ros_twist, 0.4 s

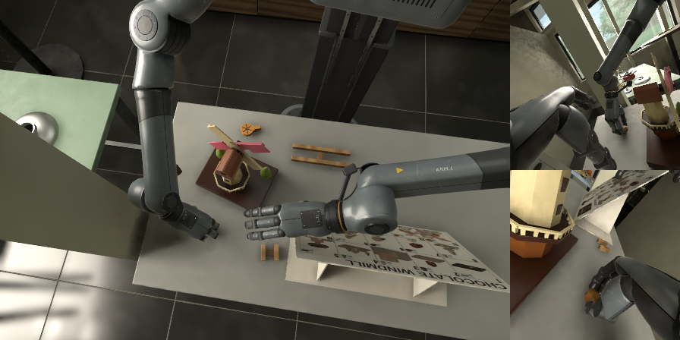R 548 -279 16, 0 0 -100, 26 97 0, 21, tips 17 27 123, 25 65 125, 6 64 124, -13 40 64. L 511 -96 213, 4 -46 -89, -41 80 -43, 96, tips 17 13 122, 29 -106 123, 6 -107 125, -18 -107 121. Base. Camera 647 -84 957, -29 -10 -95, -27 96 -2

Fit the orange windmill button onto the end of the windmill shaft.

right_twist: {linear: {x: 0.005, y: 0.004, z: 0.078}, angular: {x: -0.15, y: -0.07, z: 0.05}}
right_gripper: {position: 0.006}
right_thumb: {thumb_x: 0.000, thumb_y: 0.000, thumb_z: 0.000}
right_index: {index_x: -0.001, index_y: -0.005, index_z: -0.001}
right_middle: {middle_x: 0.000, middle_y: -0.003, middle_z: -0.002}
right_ring: {ring_x: 0.000, ring_y: 0.000, ring_z: -0.010}
left_twist: {linear: {x: 0.000, y: 0.000, z: 0.000}, angular: {x: 0.00, y: 0.00, z: 0.00}}
left_gripper: {position: 0.096}
left_thumb: {thumb_x: 0.000, thumb_y: 0.000, thumb_z: 0.000}
left_index: {index_x: 0.000, index_y: 0.000, index_z: 0.000}
left_middle: {middle_x: 0.000, middle_y: 0.000, middle_z: 0.000}
left_ring: {ring_x: 0.000, ring_y: 0.000, ring_z: 0.000}
cmd_vel: {linear: {x: 0.000, y: 0.000}, angular: {z: 0.000}}
